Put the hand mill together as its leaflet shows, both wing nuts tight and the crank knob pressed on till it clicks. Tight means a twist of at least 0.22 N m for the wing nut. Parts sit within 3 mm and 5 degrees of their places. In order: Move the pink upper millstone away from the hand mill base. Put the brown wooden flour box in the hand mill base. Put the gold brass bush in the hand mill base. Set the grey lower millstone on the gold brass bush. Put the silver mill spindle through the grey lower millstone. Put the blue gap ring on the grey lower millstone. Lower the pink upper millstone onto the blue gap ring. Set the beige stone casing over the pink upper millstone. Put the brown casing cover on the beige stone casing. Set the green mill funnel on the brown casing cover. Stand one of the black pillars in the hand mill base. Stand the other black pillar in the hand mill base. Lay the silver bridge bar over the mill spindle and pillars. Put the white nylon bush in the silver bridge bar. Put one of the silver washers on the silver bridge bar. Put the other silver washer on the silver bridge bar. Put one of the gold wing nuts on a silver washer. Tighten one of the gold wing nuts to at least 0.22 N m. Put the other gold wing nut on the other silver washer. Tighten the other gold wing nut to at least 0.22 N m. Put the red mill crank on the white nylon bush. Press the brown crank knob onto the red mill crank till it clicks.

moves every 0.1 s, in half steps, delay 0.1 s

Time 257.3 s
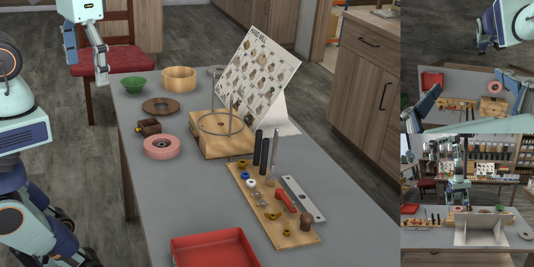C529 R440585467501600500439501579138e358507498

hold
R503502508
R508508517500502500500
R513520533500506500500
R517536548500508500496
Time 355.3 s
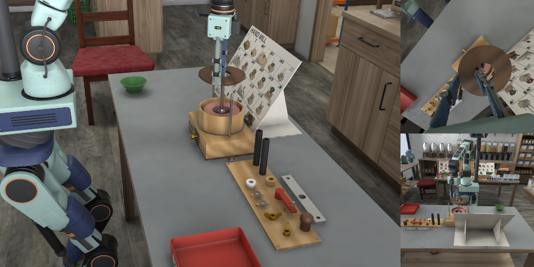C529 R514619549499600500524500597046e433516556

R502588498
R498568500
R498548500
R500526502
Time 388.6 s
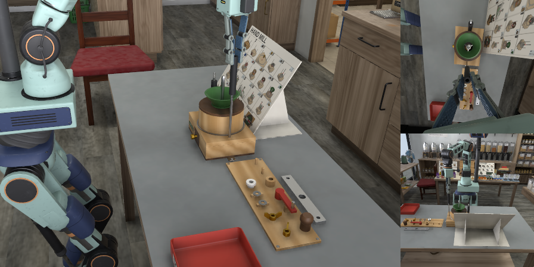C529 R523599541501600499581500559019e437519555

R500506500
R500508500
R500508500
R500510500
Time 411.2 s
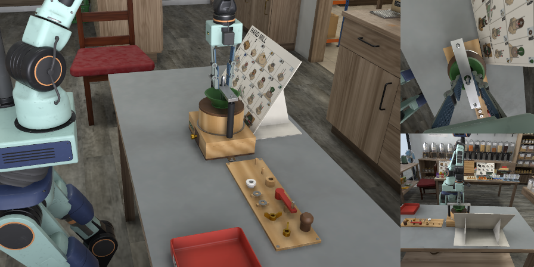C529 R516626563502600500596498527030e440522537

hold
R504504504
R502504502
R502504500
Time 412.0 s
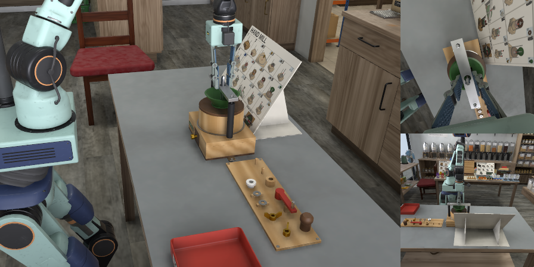C529 R516626563502600501596498527030e440522537

hold
R500504496500502502500
hold
R502502498500502500500
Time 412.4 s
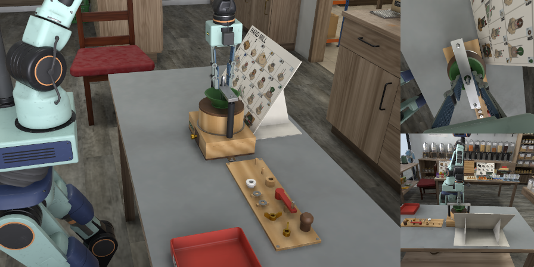C529 R516627562502600501596498527030e440522537

hold
R500502500
R500504500502500500500
R500506500
R500504500
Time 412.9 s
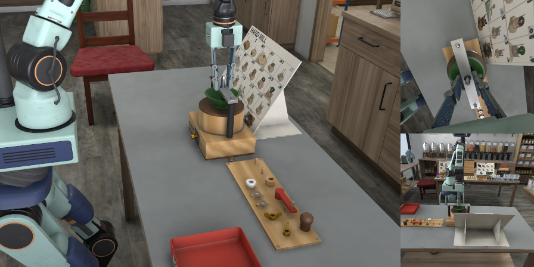C529 R516628562502600502596498527030e440522537

R500504500
R500504500502500502500
R500504500
R500506500
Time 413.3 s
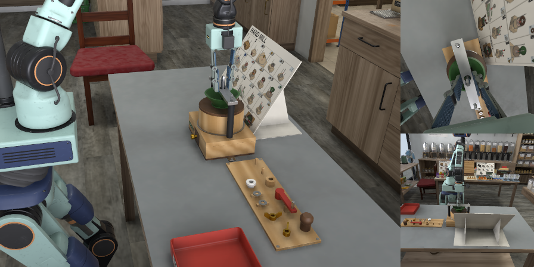C529 R516629562501600502596498527030e441522537

hold
R500506500
hold
R500506500500500500500
hold
R500504500
R500504500500500502500
R500500500500500500500
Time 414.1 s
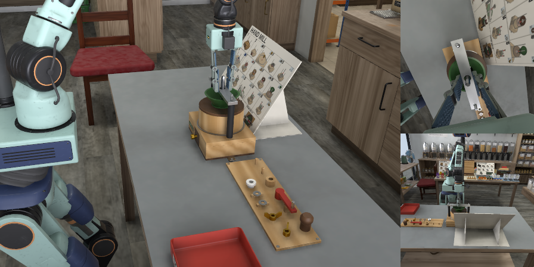C529 R516629562501600503596498526030e441523537

hold
hold
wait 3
R502500502502500498500
R502500504502498496500
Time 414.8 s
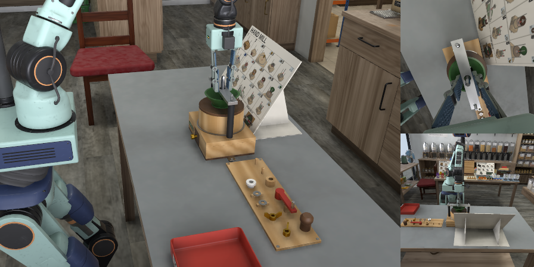C529 R516629562501600503596498527030e441523537

R502502502
hold
hold
R500500500
hold
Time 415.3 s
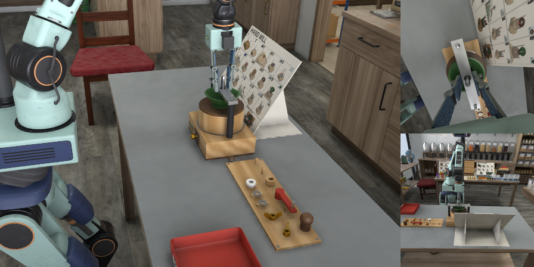C529 R516629562503600503596497527030e440522536

hold
hold
R500500500500500500514
R500500500500500500512
hold
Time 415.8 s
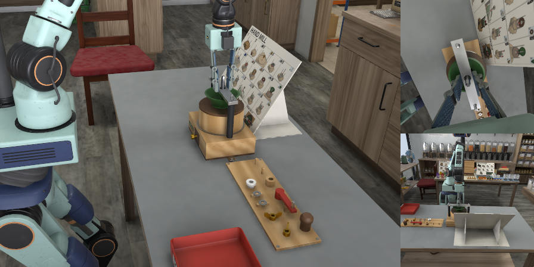C529 R516629562503600503596496527030e440522536

hold
R502494500
R502480496
R505464485500496500500
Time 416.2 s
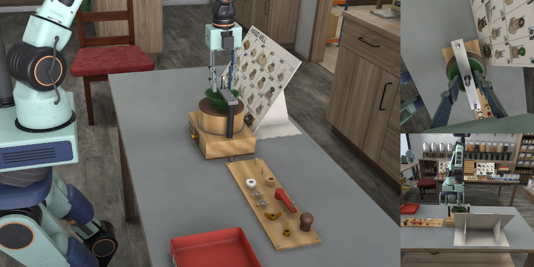C529 R517628562503600503596496527042e440522536

R509450467500490500500
R516450444500482500503
R522468423498476502500
R529492411498474502500
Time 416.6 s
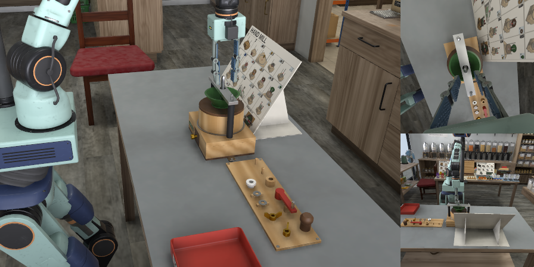C529 R518619555503600503594496534042e439519531

R530516406498472502495
R528534405498472502500
R527548409498474500500
R525558415498474500500
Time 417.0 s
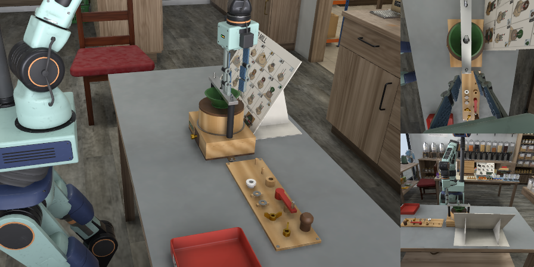C529 R525621535501600503585498553040e445519524

R522562421498474500500
R522568423496476500500
R520568425498478498500
R520570423498478498500
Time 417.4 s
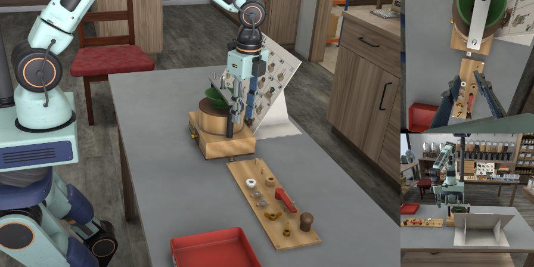C529 R530634517499600501573500568040e454524519

R518572424498478498500
R519574432498480498500
R514570444498484500500
R512560461498488500500
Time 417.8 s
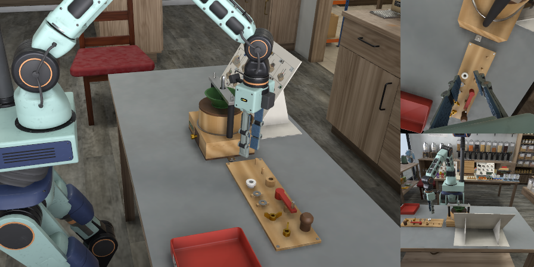C529 R534650500500600500561500579040e465531513

R508546481500494498500
R503532494500498498500
R500520500
R500510502
